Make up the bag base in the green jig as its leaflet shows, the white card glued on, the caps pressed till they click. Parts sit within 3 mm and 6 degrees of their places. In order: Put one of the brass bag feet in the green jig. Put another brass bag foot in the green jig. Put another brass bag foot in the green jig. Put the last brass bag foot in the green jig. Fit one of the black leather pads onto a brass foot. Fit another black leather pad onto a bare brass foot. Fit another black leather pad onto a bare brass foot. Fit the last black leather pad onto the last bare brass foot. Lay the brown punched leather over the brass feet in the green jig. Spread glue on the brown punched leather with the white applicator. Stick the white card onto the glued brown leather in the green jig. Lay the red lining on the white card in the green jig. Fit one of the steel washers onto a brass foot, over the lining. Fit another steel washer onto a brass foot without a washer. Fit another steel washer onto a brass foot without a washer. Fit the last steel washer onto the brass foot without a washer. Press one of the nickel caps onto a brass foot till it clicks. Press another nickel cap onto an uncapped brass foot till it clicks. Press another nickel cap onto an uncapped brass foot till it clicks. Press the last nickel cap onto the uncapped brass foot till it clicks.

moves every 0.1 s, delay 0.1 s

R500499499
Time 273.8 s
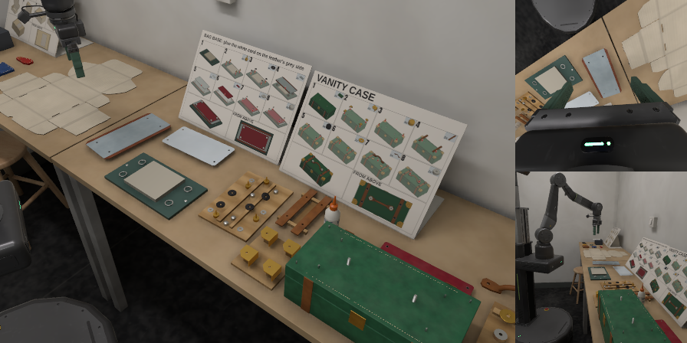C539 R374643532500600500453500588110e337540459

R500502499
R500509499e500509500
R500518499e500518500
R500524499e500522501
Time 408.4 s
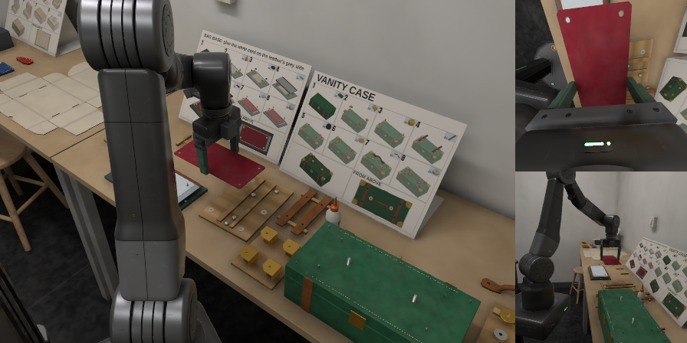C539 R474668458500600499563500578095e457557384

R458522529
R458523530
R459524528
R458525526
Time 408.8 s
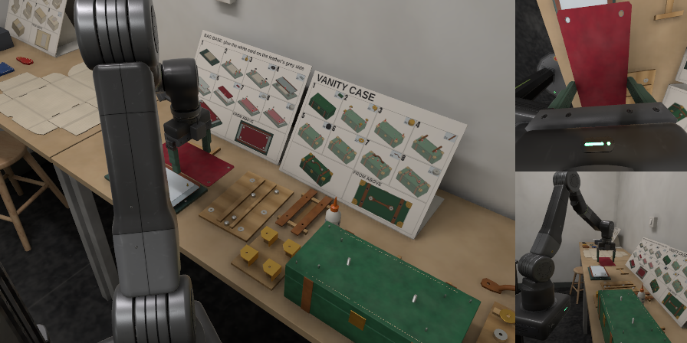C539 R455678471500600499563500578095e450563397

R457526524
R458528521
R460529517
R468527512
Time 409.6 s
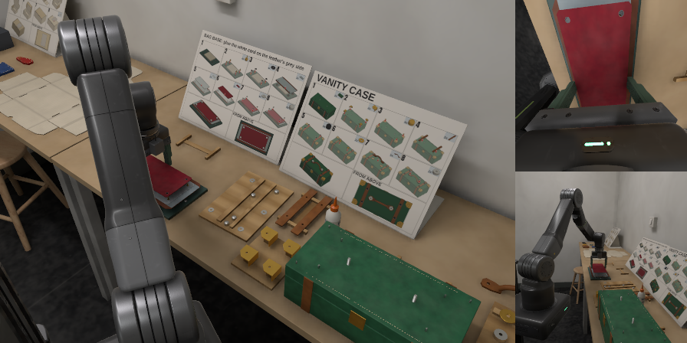C539 R427700485500600500563500577095e434579417

hold
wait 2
R502499499
hold
hold
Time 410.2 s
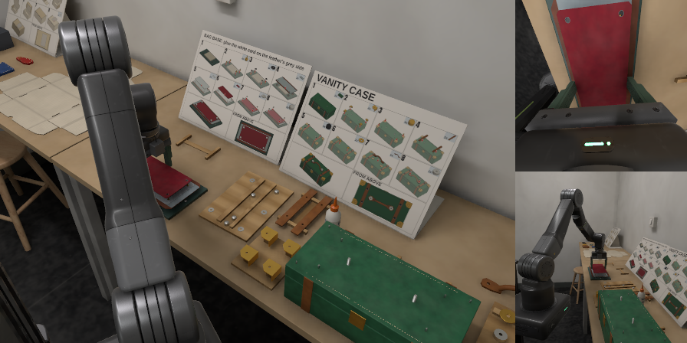C539 R427700485500600500563500578095e434579417

hold
R500500500
R500501500
R500503499
R501504499
R501505499
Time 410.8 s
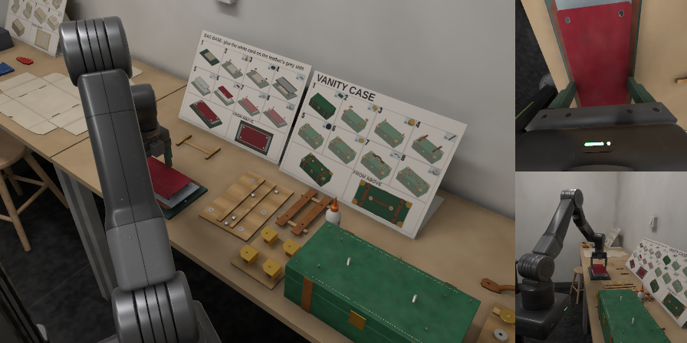C539 R427701485500600500563500578095e434579417

R501505499
R500505499
R500505500
R500503500
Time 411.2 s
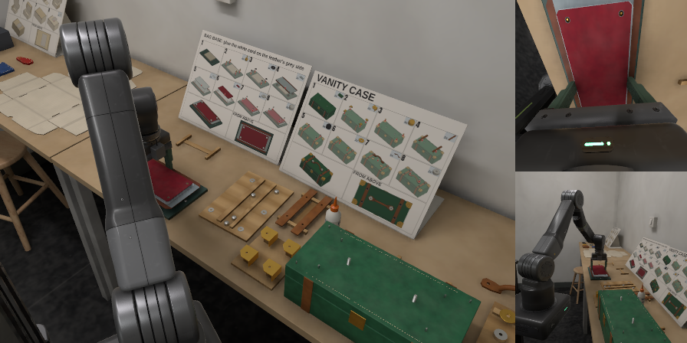C539 R427703485500600500563500578095e433581418

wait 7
R501499499500500500514
R501499499500500500507
hold
hold
hold
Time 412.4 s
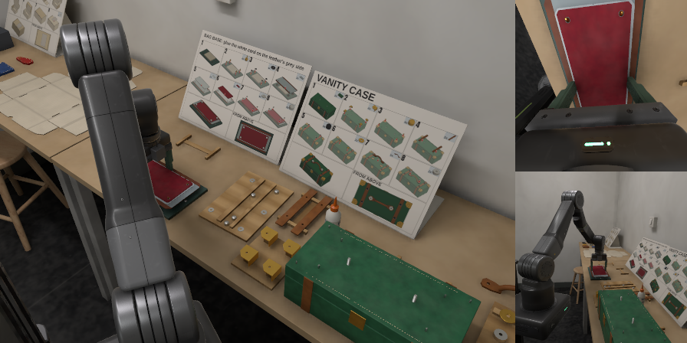C539 R427704485500600500563500578095e433581419

hold
hold
hold
R500498499
R500493499
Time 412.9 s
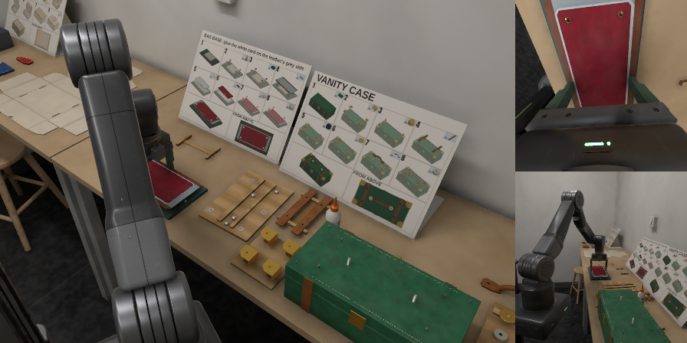C539 R427704485500600500563500578102e433581419

R500488499
R501485499
R501487499
R500492500
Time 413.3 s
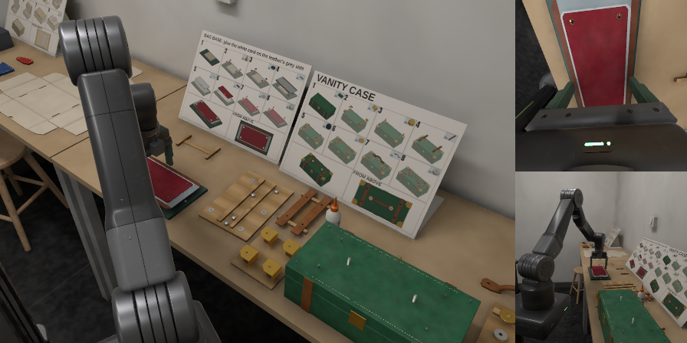C539 R427699485500600500563500578102e434579417

hold
hold
hold
R506493496500499500460
R512487491500497500460
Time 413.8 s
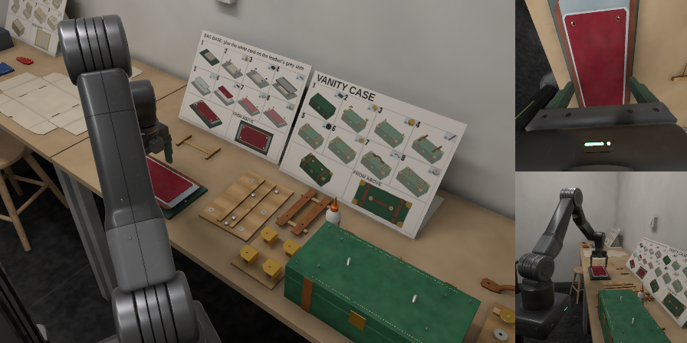C539 R427698485500600500563500578102e434578416

R524491483500494500460
R535499476500491500500
R542504472500489500460
R544504471500489500460
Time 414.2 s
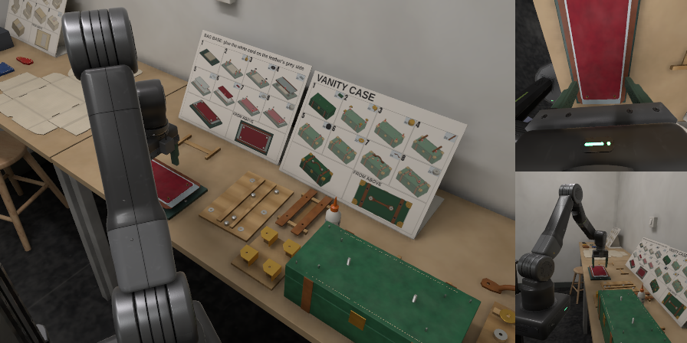C539 R437695479500600500556500583076e439573411

R544504470500489500460
R544504470500489500460
R542504472500489500480
R538505475500490499500
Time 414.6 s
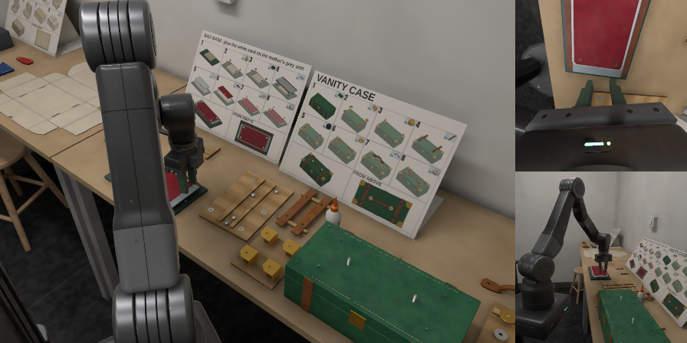C539 R456697466500600500541500591022e449568406

R526510482500493499500
R513514490
R505510496500499500500
hold
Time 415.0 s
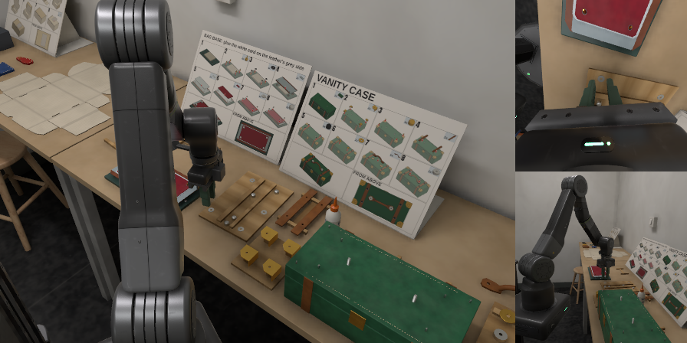C539 R467702458500600500532500595021e454568406

hold
hold
R500500499
hold
hold
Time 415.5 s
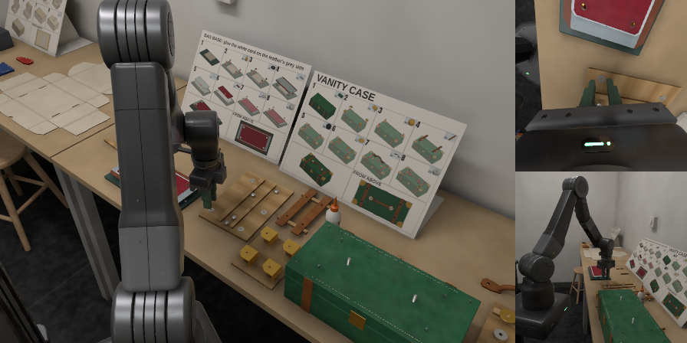C539 R468703458500600500531500595021e454568406

hold
R501504499500498500500
R502510499500497500500
R502512499
R501511499
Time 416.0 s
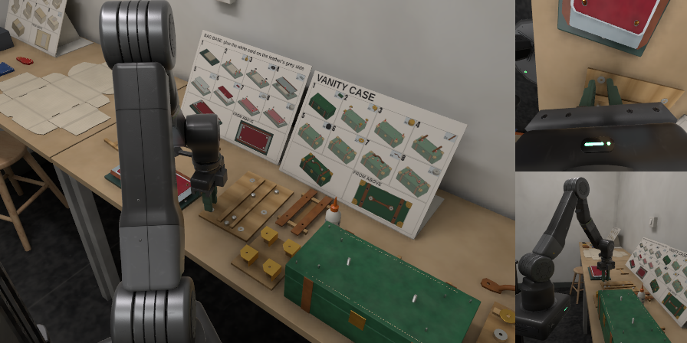C539 R468705458500600500529500596021e454569408

R500508499
R500505499
R500502499
hold
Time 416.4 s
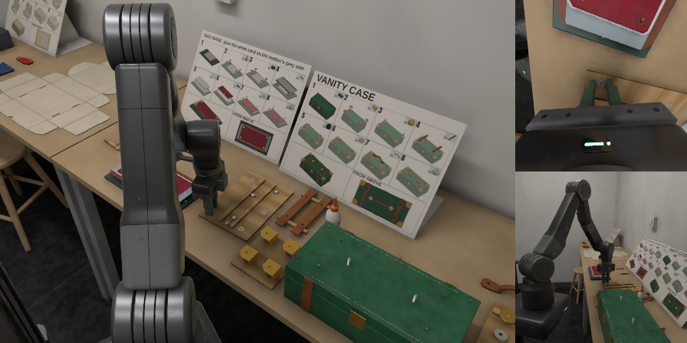C539 R468709458500600500529500596021e454571411

hold
R500500499500500500491
hold
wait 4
R500494500
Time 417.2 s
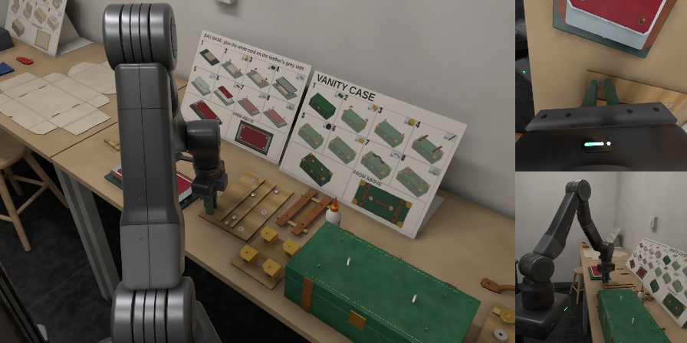C539 R468709458500600500529500596015e454571411

R499483500
R490476505
R474476513
R461483520
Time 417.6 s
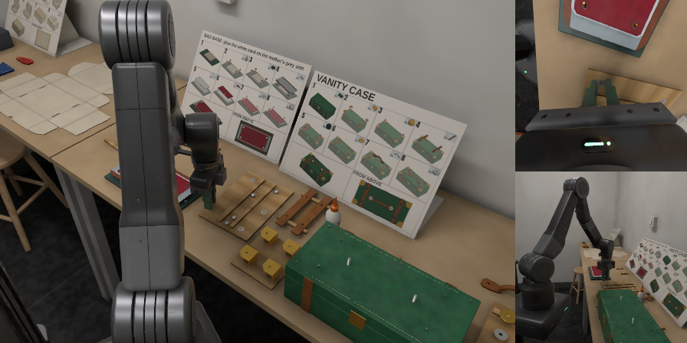C539 R466703459500600500529500596015e454568407

R454492524
R451499526
R450500527
R450499526
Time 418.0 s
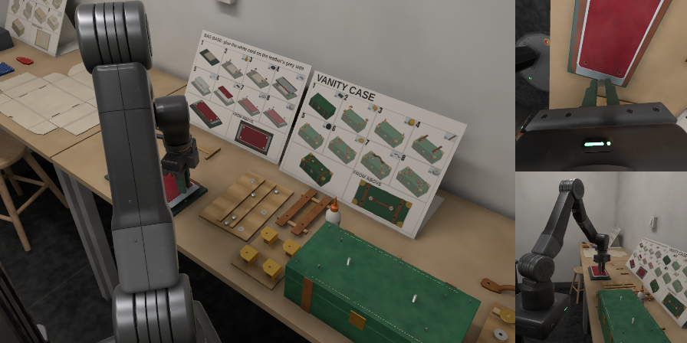C539 R448699469500600500529500596015e444570408

R451499526
R451500527
R451500527
R451500526
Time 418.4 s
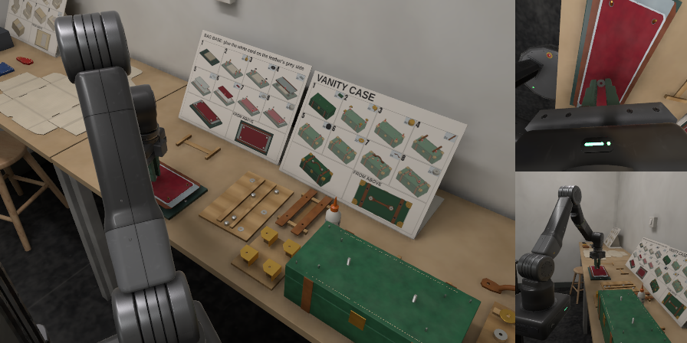C539 R426699481500600500529500596015e433577414

R453499525
R461502520
R474507513
R487508507
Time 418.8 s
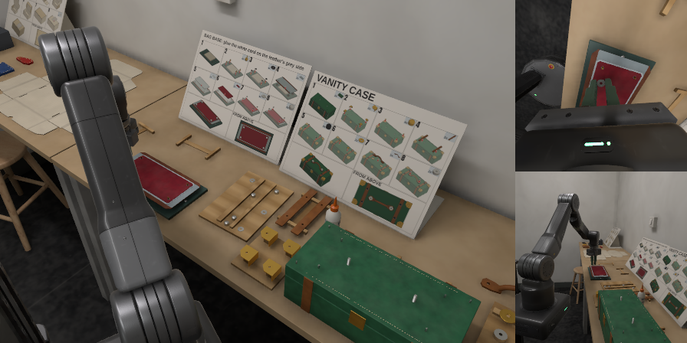C539 R406699492500600500529500596015e423585419

hold
hold
hold
hold
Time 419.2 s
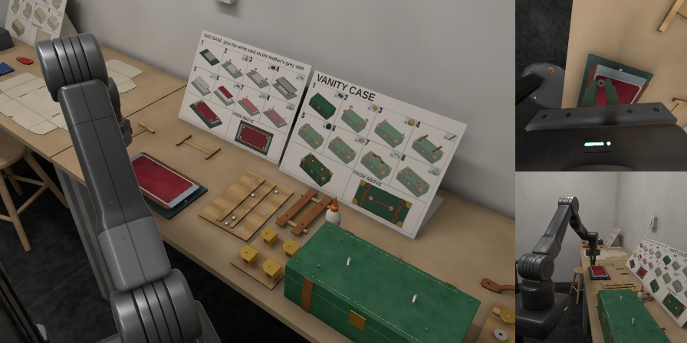C539 R402701494500600500529500596015e421588421

hold
R500500500
R500501500
R501503499
R501505499
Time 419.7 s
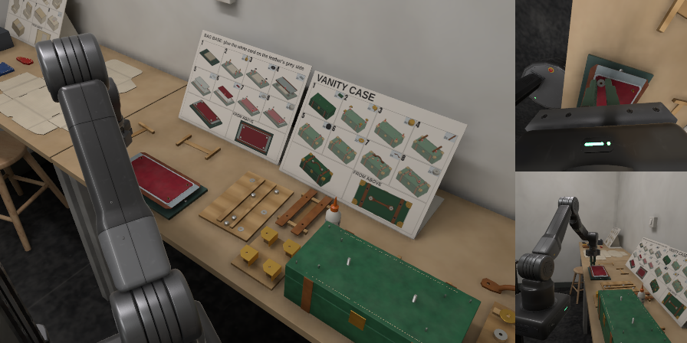C539 R402702494500600500529500596015e421588421

R501505499
R501505499
hold
hold
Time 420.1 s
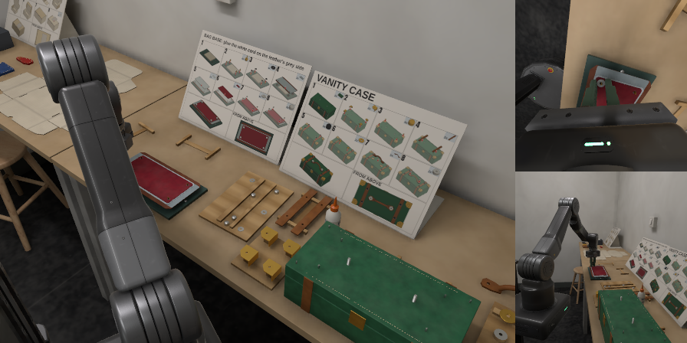C539 R402704494500600500529500596015e421589422

R500500500500500500514
R500500500500500500506
hold
hold
